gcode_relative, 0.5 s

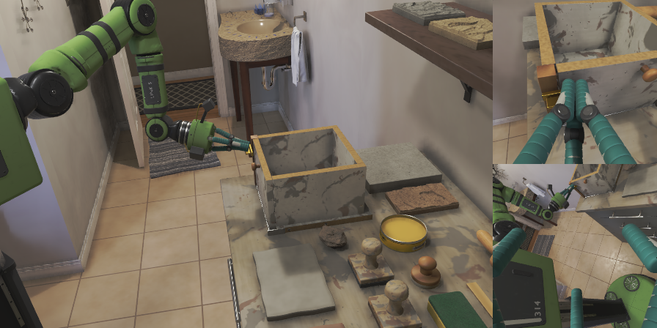R 352 -57 1312, -6 93 -37, 97 -3 -24, 102. L 273 592 1040, 84 49 -25, 55 -69 48, 2. Camera 945 -202 1594, -56 66 -50, 79 61 -8

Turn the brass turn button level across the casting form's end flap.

T2 G91 G1 X-4.9 Y-4.2 Z4.8 A0.0 B0.0 C0.0 S0.1
